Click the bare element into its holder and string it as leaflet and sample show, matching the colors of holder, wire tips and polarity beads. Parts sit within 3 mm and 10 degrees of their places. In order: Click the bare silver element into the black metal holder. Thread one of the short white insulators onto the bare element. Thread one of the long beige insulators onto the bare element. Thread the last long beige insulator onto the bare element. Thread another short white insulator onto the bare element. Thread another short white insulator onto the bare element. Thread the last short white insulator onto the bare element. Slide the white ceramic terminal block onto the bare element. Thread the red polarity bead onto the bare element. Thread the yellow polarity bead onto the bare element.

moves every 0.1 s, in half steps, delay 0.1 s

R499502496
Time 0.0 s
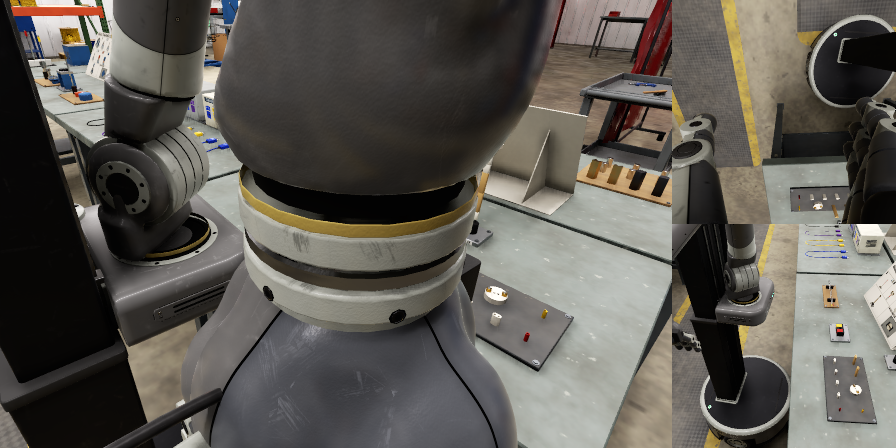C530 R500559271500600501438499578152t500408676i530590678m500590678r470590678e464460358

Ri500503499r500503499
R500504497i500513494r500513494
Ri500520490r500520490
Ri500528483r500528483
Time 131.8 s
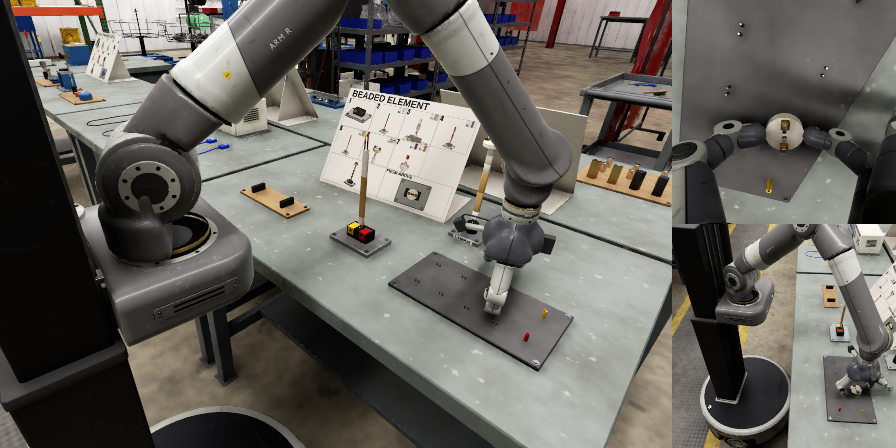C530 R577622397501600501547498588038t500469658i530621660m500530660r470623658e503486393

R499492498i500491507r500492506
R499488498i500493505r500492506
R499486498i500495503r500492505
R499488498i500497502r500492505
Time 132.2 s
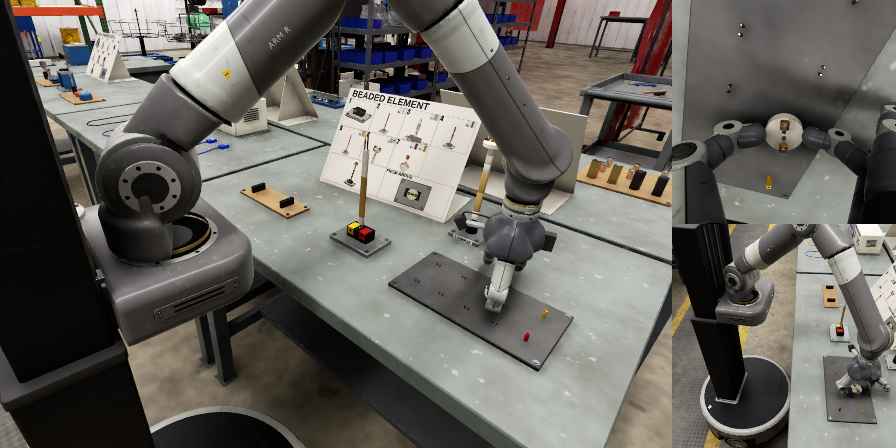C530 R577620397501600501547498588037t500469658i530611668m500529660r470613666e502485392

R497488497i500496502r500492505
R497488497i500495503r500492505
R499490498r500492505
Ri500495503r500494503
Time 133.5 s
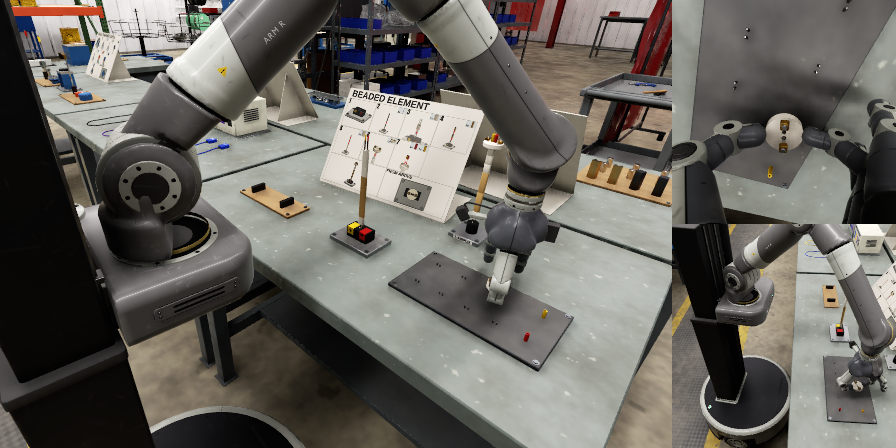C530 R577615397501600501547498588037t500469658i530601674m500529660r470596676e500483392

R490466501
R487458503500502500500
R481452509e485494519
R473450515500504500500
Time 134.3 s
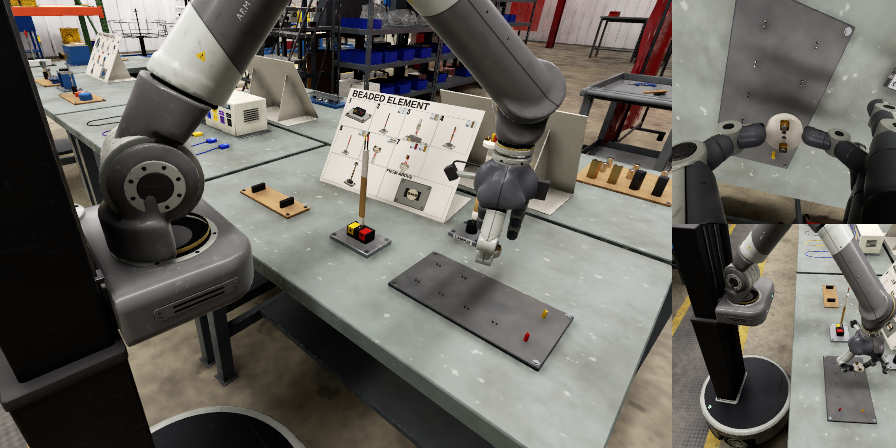C530 R569596403503600501551498586037t500469658i530601674m500529660r470596676e483471392

R461458526500510500500
R461458526500510500500
R460460524498508501500
R459460526500508503500
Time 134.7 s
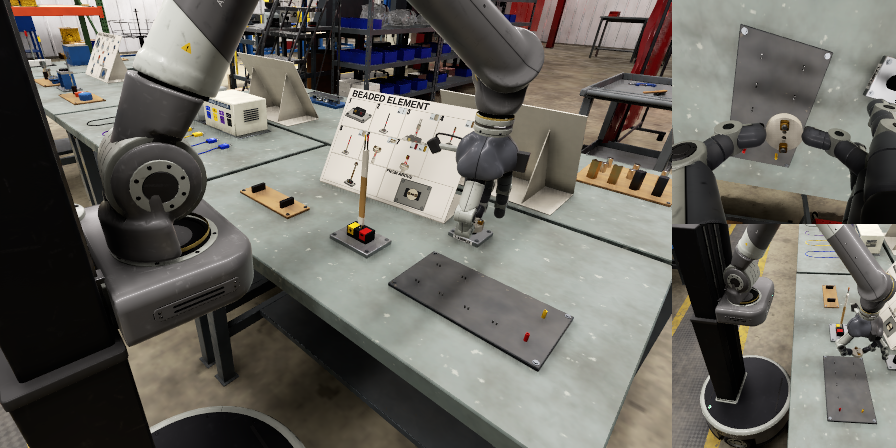C530 R561587409502600501556498583037t500469658i530601674m500529660r470596676e476467392

R460460527501510502500
R461458526500510500500
R461458526500510500500
R463458525498508501500
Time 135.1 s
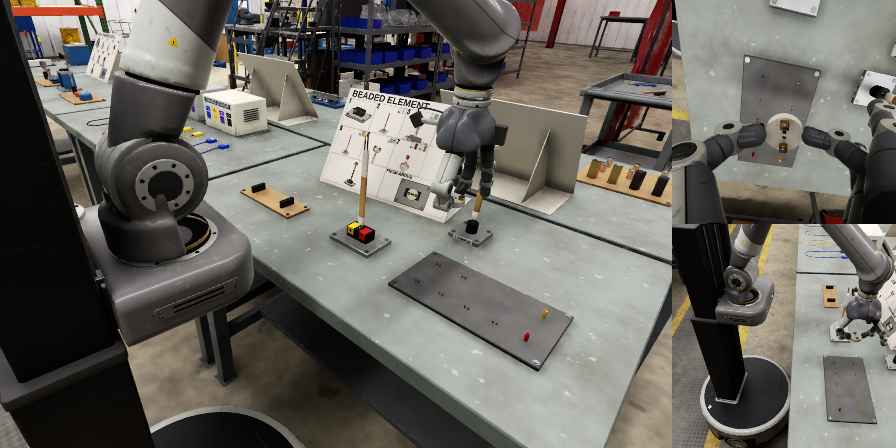C530 R553578415502600501562498578037t500469658i530601674m500529660r470596676e466462390

R464458523500508503500
R463460525501508502500
R460460524500508500500
R460460527500506500500
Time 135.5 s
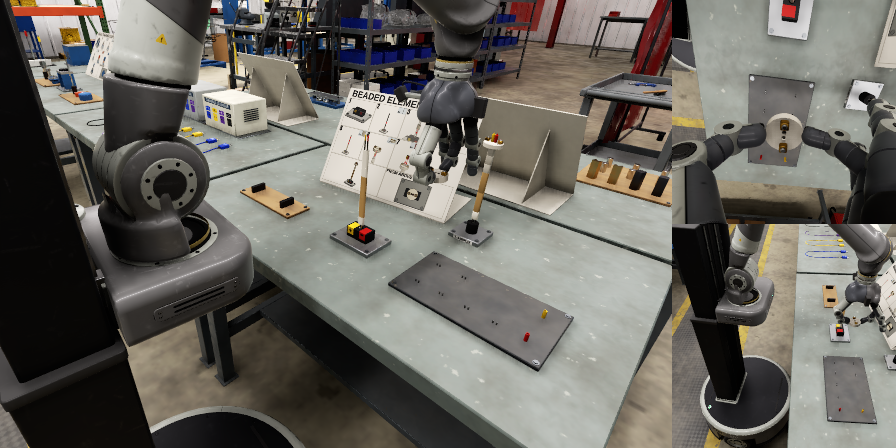C530 R545569421502600501567498574037t500469658i530601674m500529660r470596676e458459386

R458462528500504503500
R457466530500506503500
R455470534
R452476537500504500500
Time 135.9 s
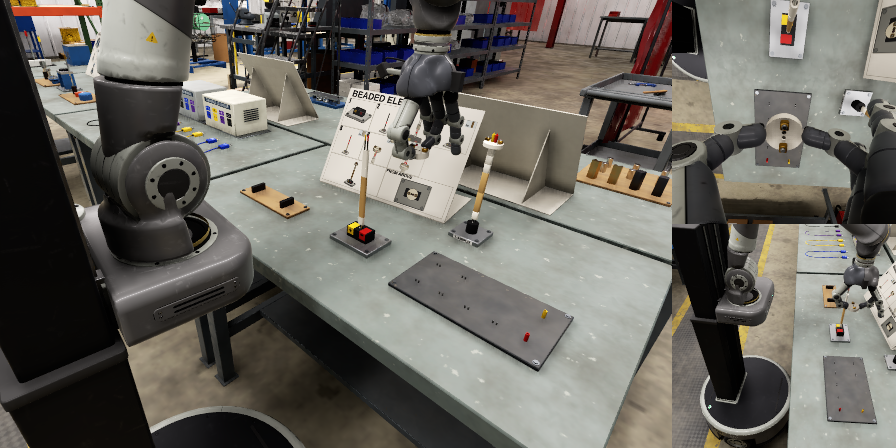C530 R536560428502600501570498571037t500469658i530601674m500529660r470596676e451457383

R455486540
R458496543
R462500539
R467500532
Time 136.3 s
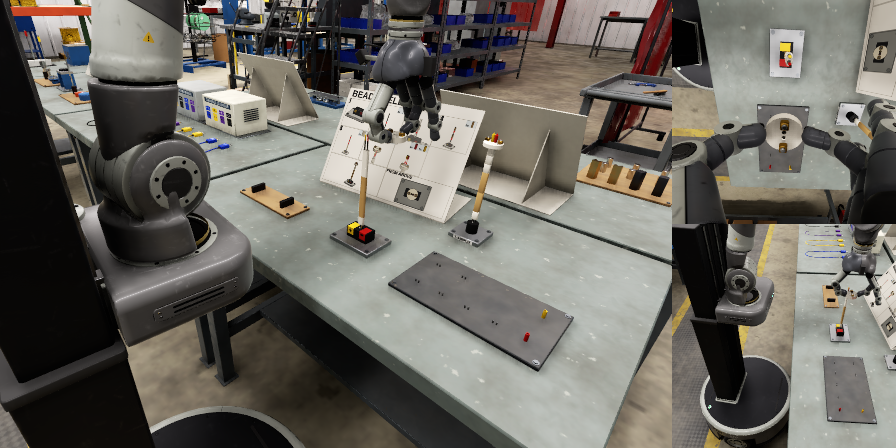C530 R526557437502600500572498570037t500469658i530601674m500529660r470596676e447456381

R473502524
R478502517
R485502510
R491500505
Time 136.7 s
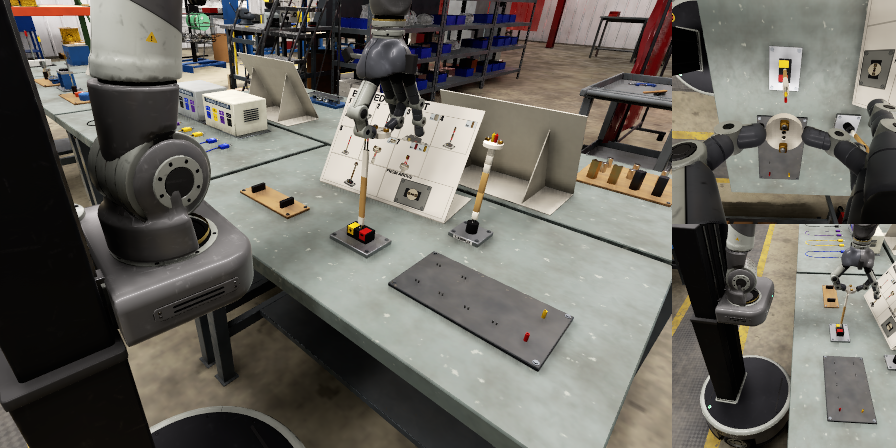C530 R520557444502600500572498570037t500469658i530601674m500529660r470596676e446456381

hold
hold
hold
hold
hold
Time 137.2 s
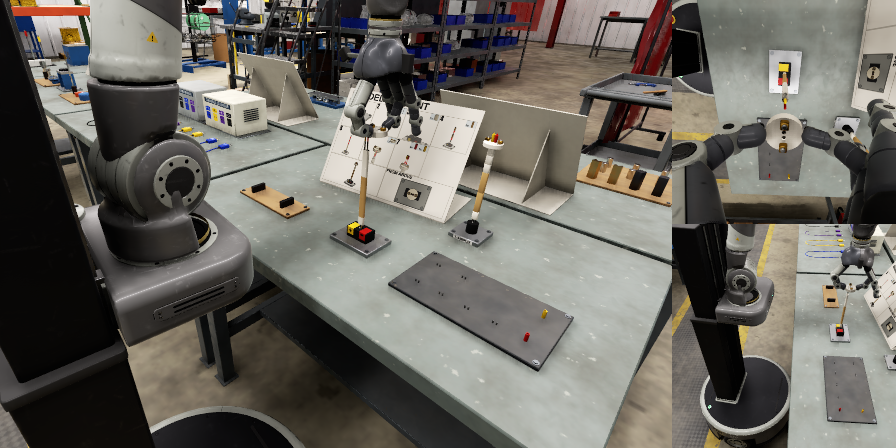C530 R519557445502600500572498570037t500469658i530601674m500529660r470596676e446456381

R499500496
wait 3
R496500498
hold
R494500500
R491500502
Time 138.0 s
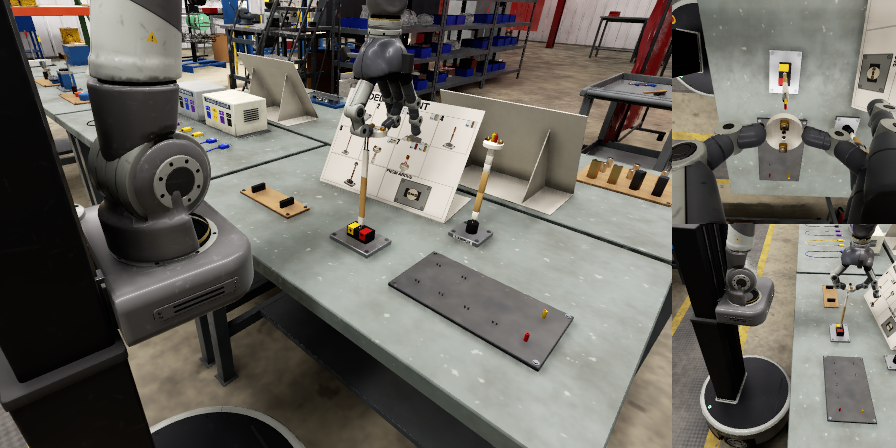C530 R519557445502600500572498570037t500469658i530601674m500529660r470596676e446456381

R491500502
R493500504
R493500504
R493500504
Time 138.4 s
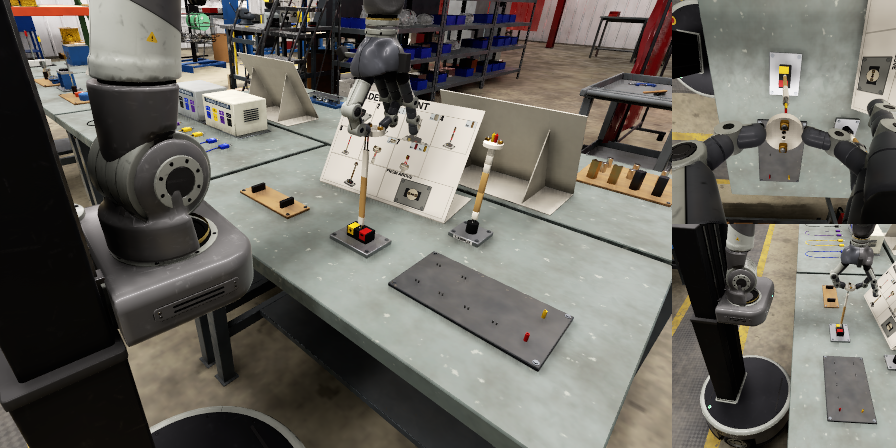C530 R518557446502600500572498570037t500469658i530601674m500529660r470596676e445456381

R493500504
R493502504
R493502504
R491500502
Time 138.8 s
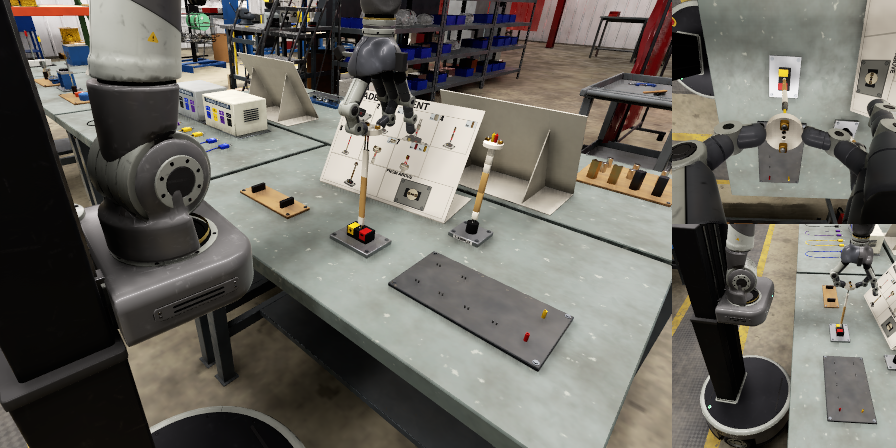C530 R517557447502600500572498570037t500469658i530601674m500529660r470596676e445456381

R491500502
R493502504
R494504502
R496506501
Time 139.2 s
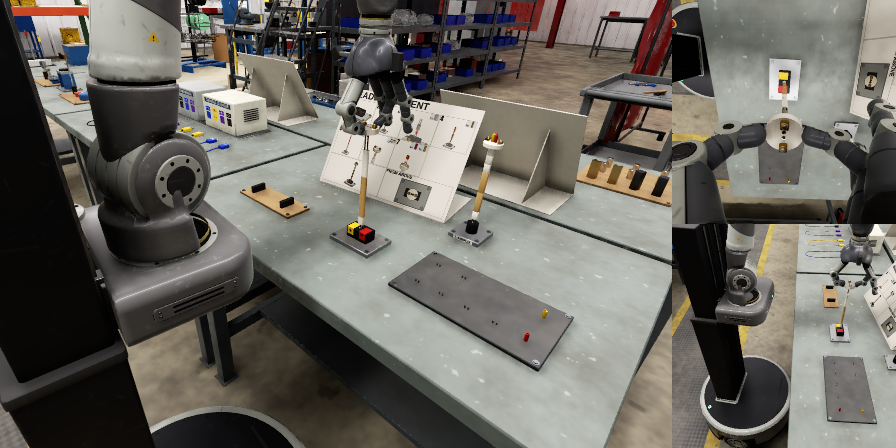C530 R515557449502600500572498570037t500469658i530601674m500529660r470596676e445456381

hold
R496502498
hold
hold
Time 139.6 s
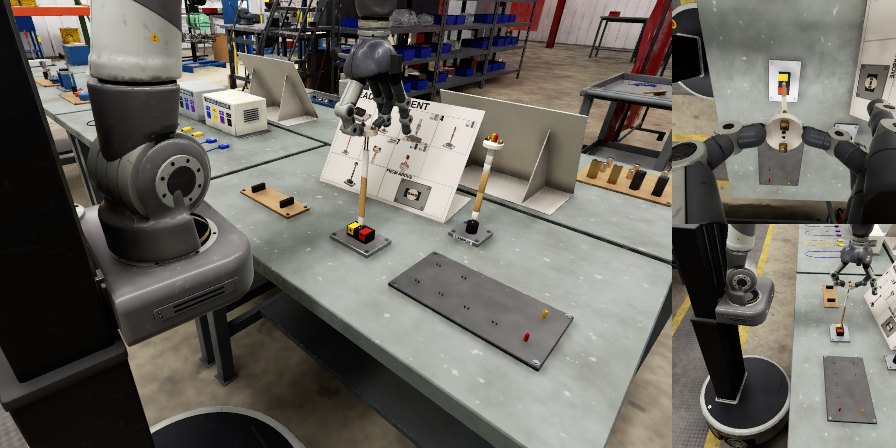C530 R515558449502600500572498570037t500469658i530601674m500529660r470596676e445456382

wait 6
R499502498
hold
R497502500
R497502500
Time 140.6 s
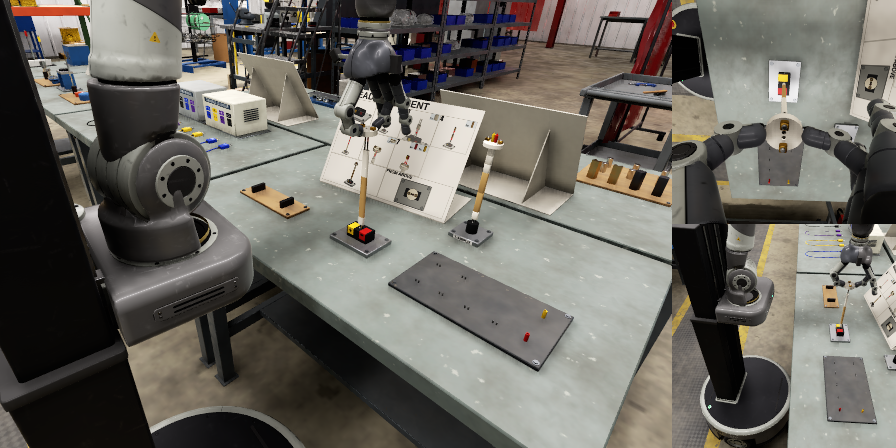C530 R515558449502600500572498570037t500469658i530601674m500529660r470596676e445456382

R497506500
R497508497
hold
R499504496
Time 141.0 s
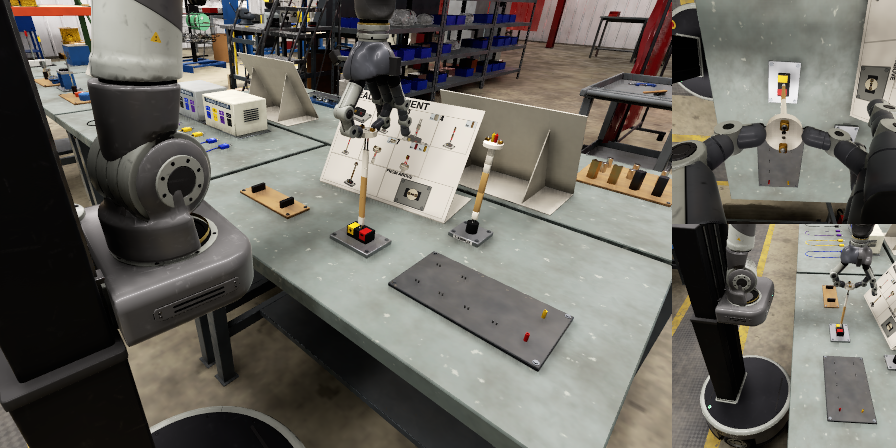C530 R515559450502600500572499570037t500469658i530601674m500529660r470596676e445456382

hold
hold
hold
Rt500505498m500495498r500499500
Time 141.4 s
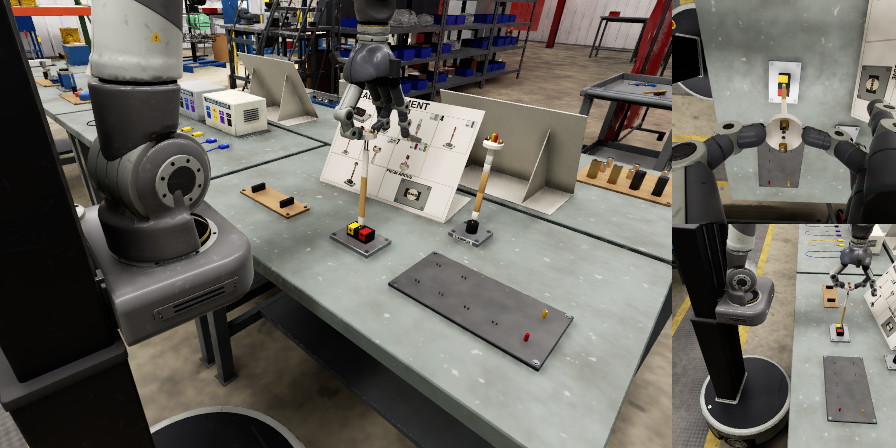C530 R515560450502600500572498570034t500470658i530601674m500527659r470596676e446457382

R499502498t500505499
hold
R497504497m500494498
R497506497
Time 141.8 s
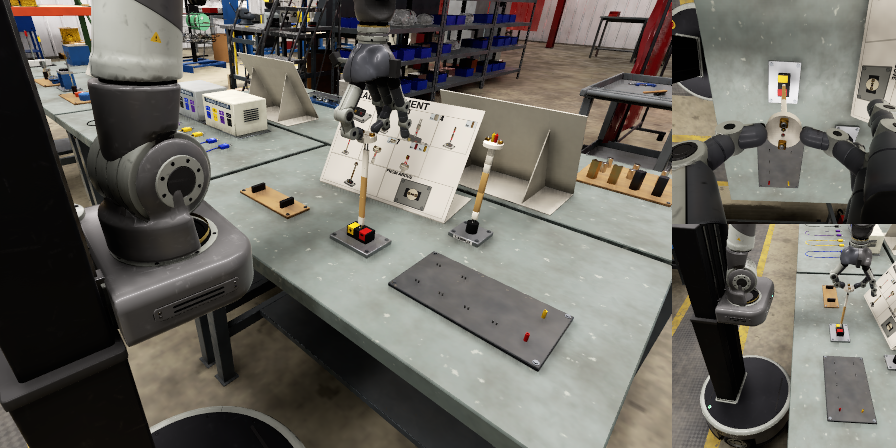C530 R515560450502600500572498570034t500470658i530601674m500527659r470594676e446457382

R497510497
R499512496
R500514497
R500514497
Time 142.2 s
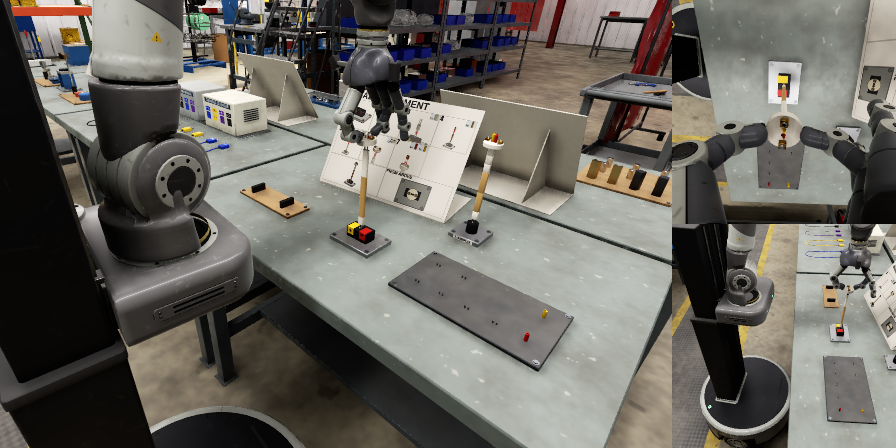C530 R515562450502600500572498570033t500470658i530601674m500527659r470594676e446457383

R499514496
R497512497
R499510498
R499508498
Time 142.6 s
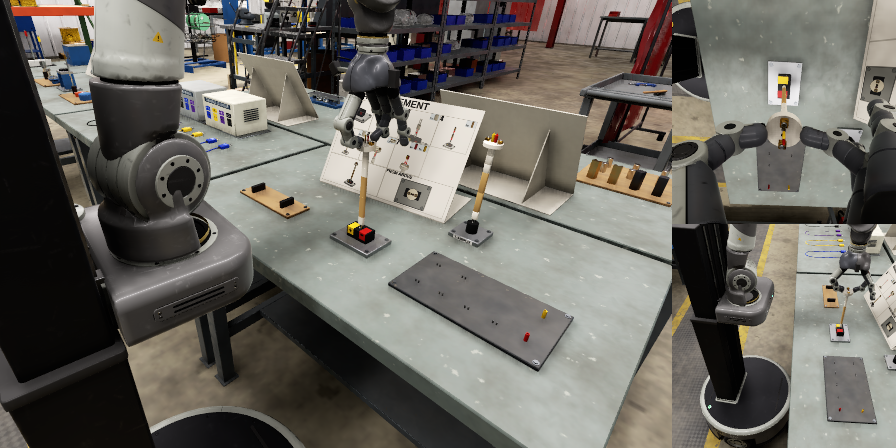C530 R515564449502600500572498570033t500470658i530601674m500527659r470594676e447457384

hold
R497504497t500505498
hold
hold
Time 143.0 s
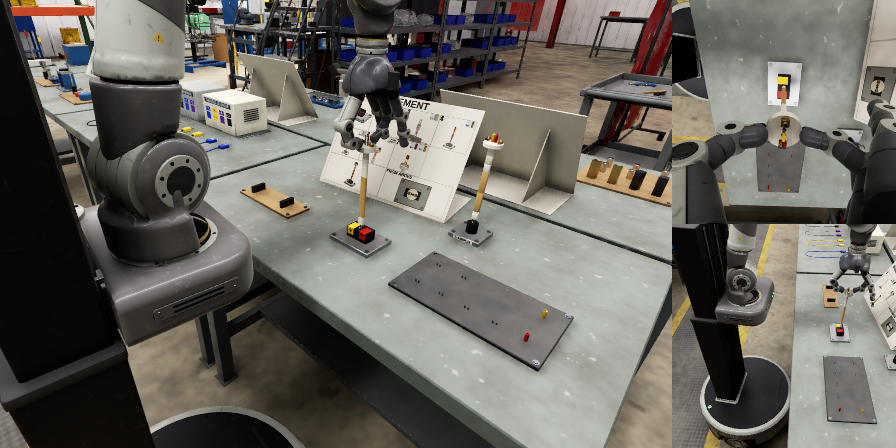C530 R515565450502600500572498570032t500471658i530601674m500527659r470594676e447457384

hold
hold
hold
hold
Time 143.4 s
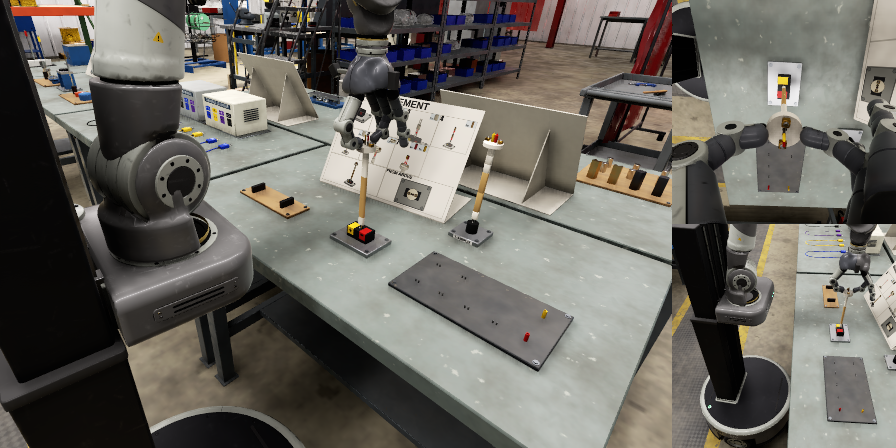C530 R515565450502600501572498570032t500471657i530601674m500527659r470594676e447457384

hold
hold
hold
hold
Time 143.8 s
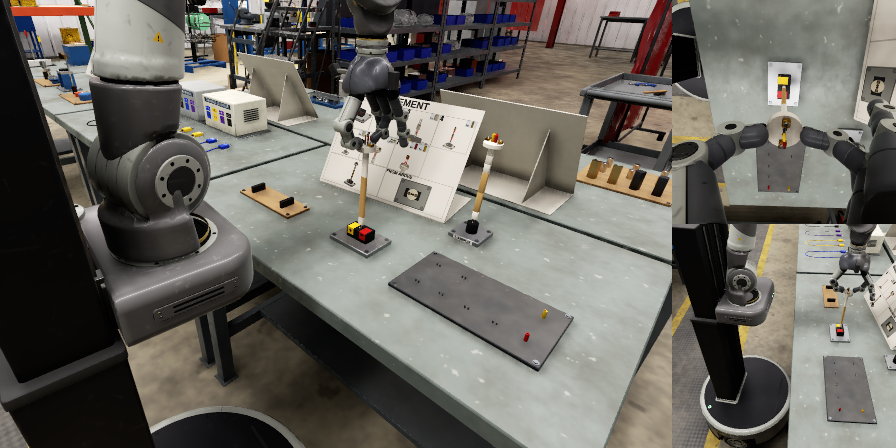C530 R515565450502600501572498570032t500471657i530601674m500527659r470594676e447457384

hold
hold
Rt500504499
Rt500502500i500504497m500496500r500506497
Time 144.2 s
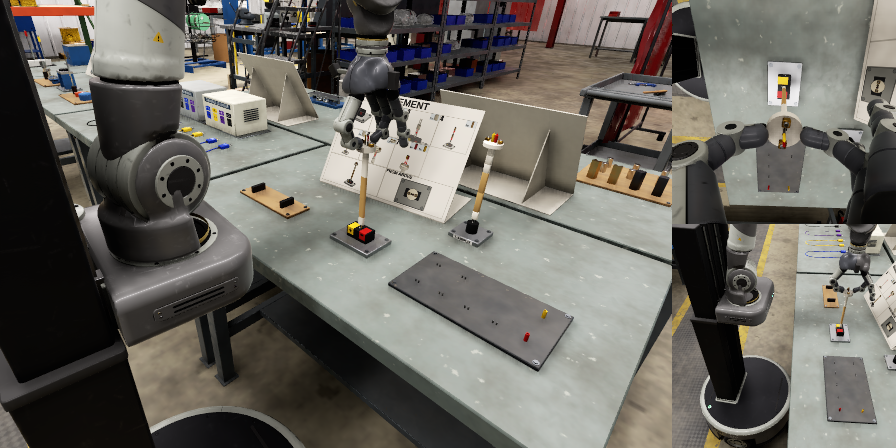C530 R515565450502600501572498570032t500471657i530601674m500527659r470594676e447457384

Rt500496502i500512492m500503503r500517491
Rt500491504i500517488m500509506r500527483
Rt500491503i500516489m500510505r500522485
Rt500493502i500514489r500514489
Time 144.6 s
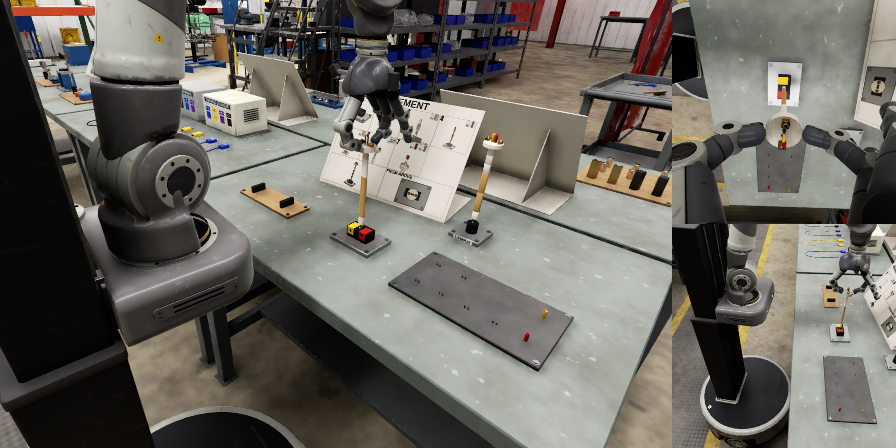C530 R515565450502600500572498570042t500466660i530614666m500532663r470615665e447457384

hold
Rr500503497
hold
R499498498
